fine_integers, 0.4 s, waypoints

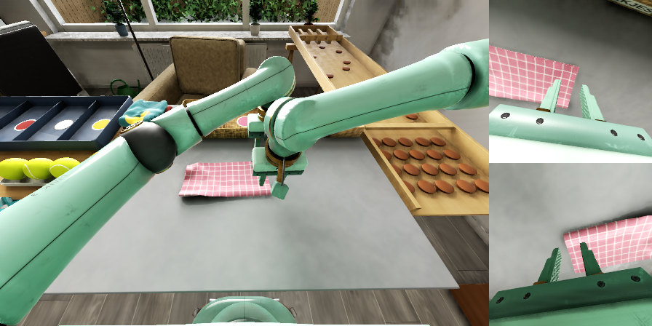R 451 -69 832, 11 5 -99, -6 100 4, 35. L 550 -62 833, -11 3 -99, 5 -100 -4, 35. Base. Head 0 52. Camera 216 0 1205, 62 0 -78, 0 -100 0
45056,-6911,83184,-853,30310,649,3480,54995,-6232,83267,-30990,-879,1710,3504,0,0,0,-17,9007

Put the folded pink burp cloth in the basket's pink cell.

45031,-6871,81468,-861,30306,651,3680,55094,-6080,81599,-30988,-744,1719,3904,0,-1,0,-34,9005
